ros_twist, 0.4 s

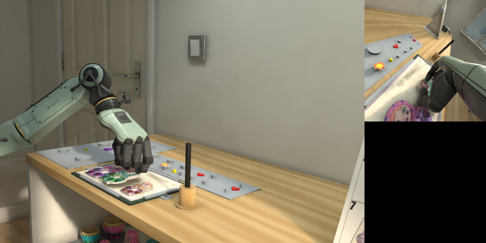R 383 -501 827, 0 -1 -100, -24 -97 1, 13, tips 22 33 129, 23 78 131, 8 53 82, -13 49 73. Camera -414 -1090 1140, 86 48 -18, 49 -87 3

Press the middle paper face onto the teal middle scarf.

twist: {linear: {x: -0.007, y: -0.001, z: -0.006}, angular: {x: 0.01, y: 0.00, z: -0.33}}
gripper: {position: 0.010}
thumb: {thumb_x: 0.000, thumb_y: 0.000, thumb_z: 0.000}
index: {index_x: 0.000, index_y: 0.000, index_z: 0.000}
middle: {middle_x: 0.000, middle_y: 0.000, middle_z: 0.000}
ring: {ring_x: 0.000, ring_y: 0.000, ring_z: 0.000}
